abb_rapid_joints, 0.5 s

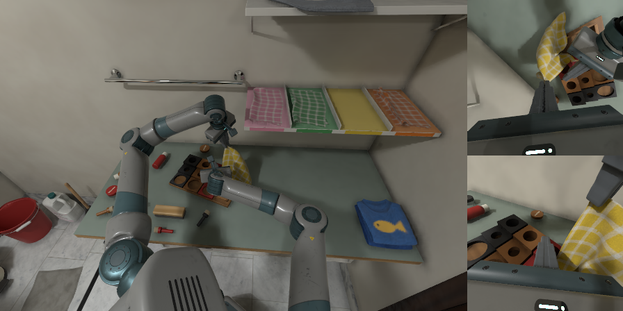R joints 84 -16 -92 86 29 -62 72, 588 402 62, 60 61 -51, 71 -70 0, 0. L joints 98 53 -71 105 82 -108 -46, 630 359 191, 31 13 -94, -95 11 -30, 3. Torso joints 491. Base. Camera 83 -110 834, 56 44 -71, 59 -80 -3
T_ROB_R: MoveAbsJ [83.9,-15.8,-91.9,86.4,29.2,-61.7,72.2], vmax, fine, tool0;
T_ROB_R: g_MoveTo 0.0;
T_ROB_L: MoveAbsJ [98.2,52.7,-70.9,105.3,81.8,-107.8,-46.3], vmax, fine, tool0;
T_ROB_L: g_MoveTo 2.5;
Set_torso [490.9];
Set_base [0.0,0.0,0.0];

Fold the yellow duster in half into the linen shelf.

T_ROB_R: MoveAbsJ [83.4,-16.4,-92.9,84.2,32.1,-61.1,70.6], vmax, fine, tool0;
T_ROB_L: MoveAbsJ [99.1,54.1,-69.4,108.3,81.0,-106.7,-45.2], vmax, fine, tool0;
T_ROB_L: g_MoveTo 1.0;
Set_torso [489.8];
